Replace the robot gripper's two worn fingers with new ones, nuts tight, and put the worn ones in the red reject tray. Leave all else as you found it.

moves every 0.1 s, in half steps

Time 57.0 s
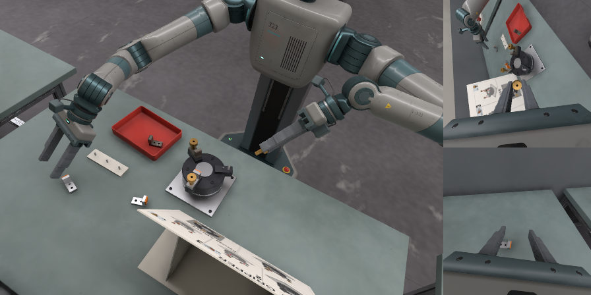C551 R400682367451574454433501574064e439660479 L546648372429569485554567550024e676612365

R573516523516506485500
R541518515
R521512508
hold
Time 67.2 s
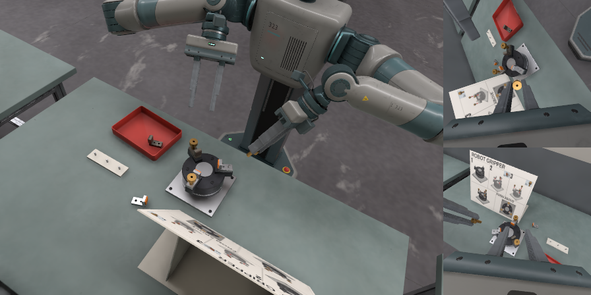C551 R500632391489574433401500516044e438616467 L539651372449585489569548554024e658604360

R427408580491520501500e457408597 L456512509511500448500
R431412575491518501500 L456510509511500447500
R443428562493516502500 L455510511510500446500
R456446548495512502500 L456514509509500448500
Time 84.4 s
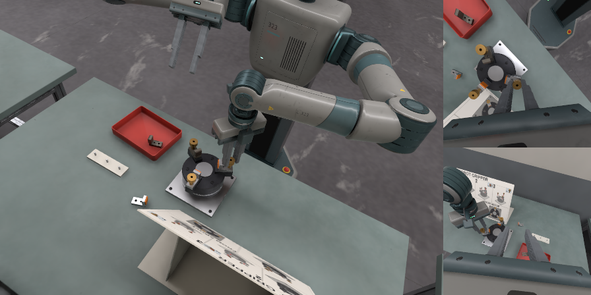C551 R487615405480569431404501528044e431601485 L526668374500600500594499534023e610601359

L501498503499646502500
L501498503500648500500
L501498503500648500500e497520497
L501498503500648500500
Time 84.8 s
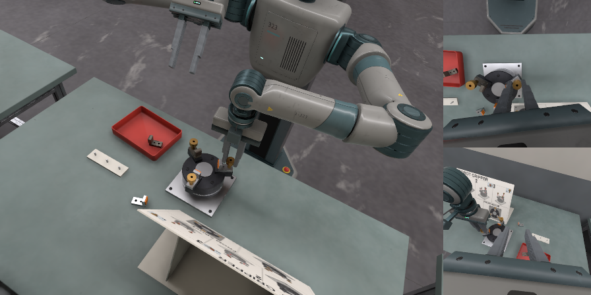C551 R487615405480569431404501528044e431601485 L526668374500600500589500454023e610604358

L502498501500648500500
L502498501500648500500e499518497
L502498501500648500500
L502498501500648500500
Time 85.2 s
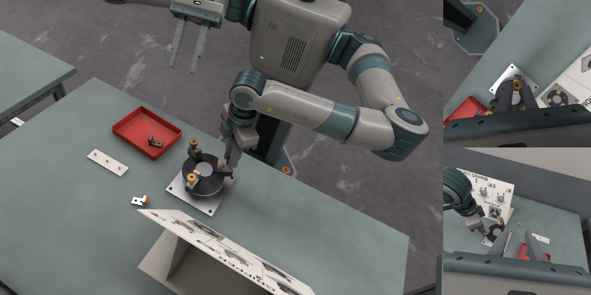C551 R487615405480569431404501528044e431601485 L526668374500600500526500403023e609607358

L502498501500648500500e496516499
L502498501500648500500
L502498501500648500500
L502498501500646500500
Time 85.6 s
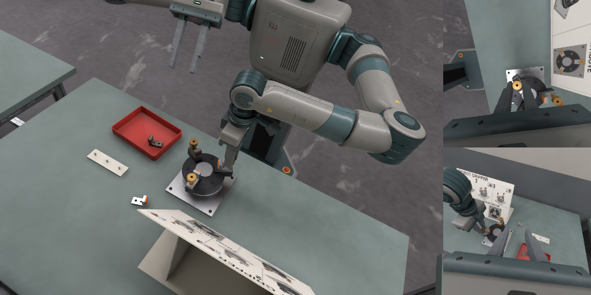C551 R488615405480569431404501528044e431601485 L526668374500600500446500416023e609609357

L502498501500646500500e498510499
L502498501500648500500
L502498501500648500500
L502498501500648500500
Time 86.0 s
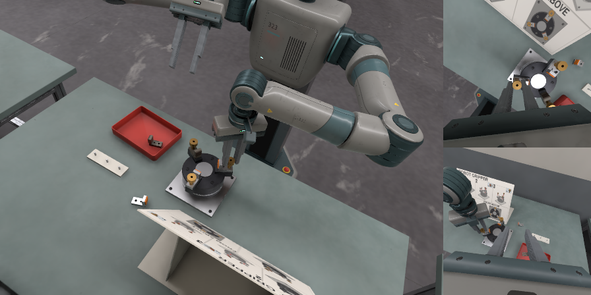C551 R488615405480569431404501528044e431601485 L526668374500600500401500484023e609611357

L502498501500648500500
L502500501500648500500e491510501
L502500501500648500500
L502500501498648499500
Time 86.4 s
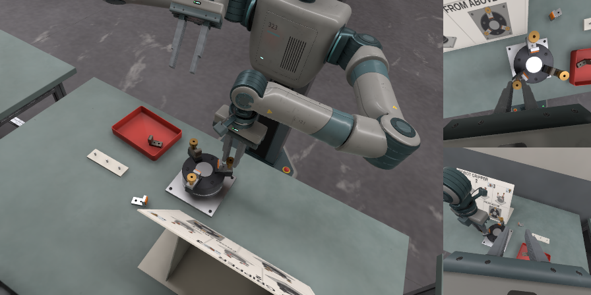C551 R488615405480569431404501528044e431601485 L526668374500600500422500562023e609613357

L502500501498648499500
L502500501498640499500e491508501
L502500501498602499500
L502500501500558500500
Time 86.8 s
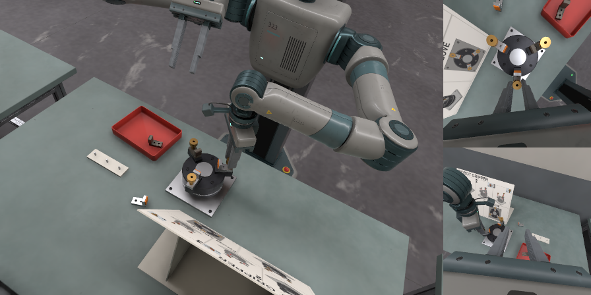C551 R488615405480569431404501528044e431601485 L526668374500600500487500599023e609615357

hold
hold
hold
hold
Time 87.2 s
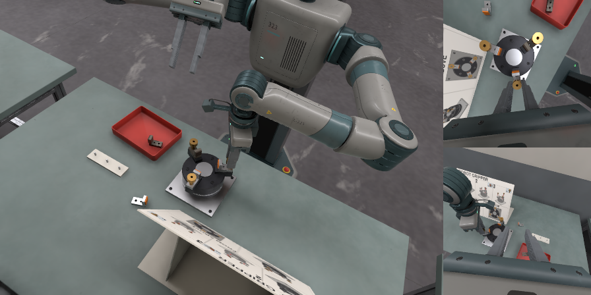C551 R488615405480569431404501528044e431601485 L526668374500600500497500600023e609615357

L502498501498500499510
hold
hold
L501498503
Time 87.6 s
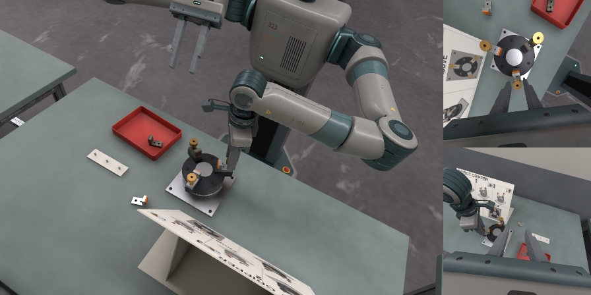C551 R487615405480569431404501528044e431601485 L526669374500600500497500600033e608615357

L501498503500474500500
L501498503500430500500
L502498501500390500500
L502498501499366502500e502490501
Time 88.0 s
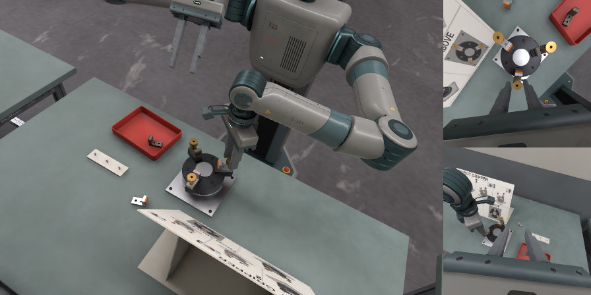C551 R487615405480569431404501528044e431601485 L526669374501600500459500591033e608614357

L502498501499356502500
L502498501499352502500
L503498503500352500500
L504498501500352500500e497490501
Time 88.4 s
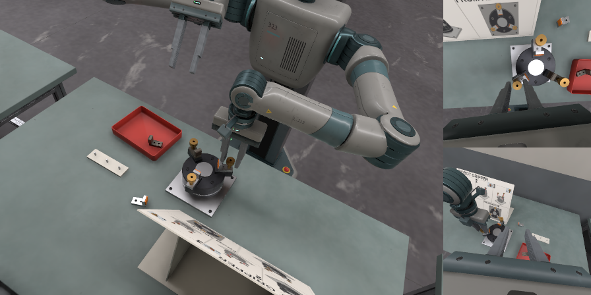C551 R488615405480569431404501528044e431601485 L526669374500600500405500531033e609613357

L502498501500352500500
L502498501500352500500
L501498503500352500500e499486502
L501498503500352500500
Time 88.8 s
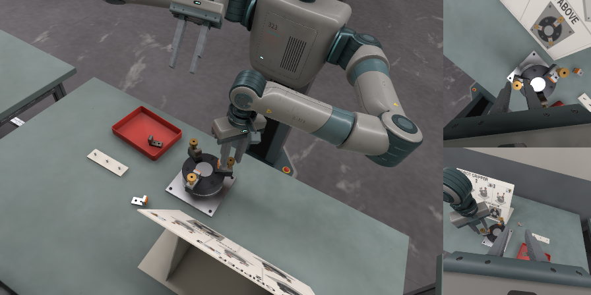C551 R488615405480569431404501528044e431601485 L526669374500600500413500451033e609611357

L502498501500352500500
L502496501499352502500
L502498501499352502500e502488501
L501498503500354500500
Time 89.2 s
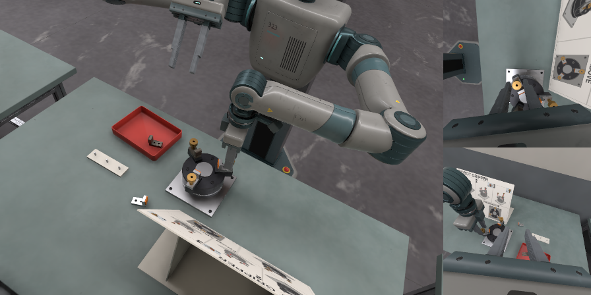C551 R488615405480569431404501528044e431601485 L526668374500600500478500402033e609609357

L503498503500354500500
L501498503500352500500e497484503
L502498501500352500500
L502498501500352500500
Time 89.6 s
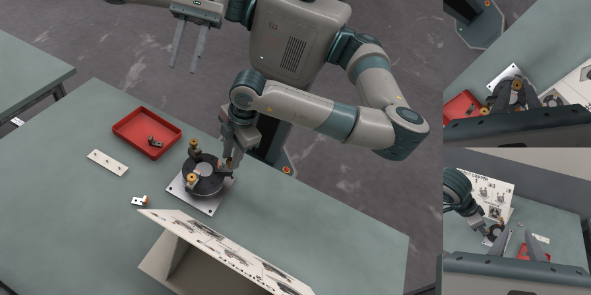C551 R487615405480569431404501528044e431601485 L526668374500600500557500418033e609606358

L502498501500352500500
L504498501500352500500e501484503
L502498501499352502500
L501498503499352502500
